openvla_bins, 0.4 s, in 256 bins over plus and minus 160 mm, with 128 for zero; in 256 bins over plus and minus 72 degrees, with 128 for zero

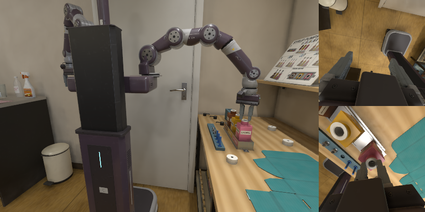R 443 60 758, 1 97 23, 75 15 -64, 27. L -642 -156 1097, 1 97 23, 98 4 -19, 94. Base. Camera 394, -1 -97 -23

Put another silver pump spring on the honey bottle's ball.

114 117 143 128 128 128 73 128 128 128 128 128 128 255 128 128 128
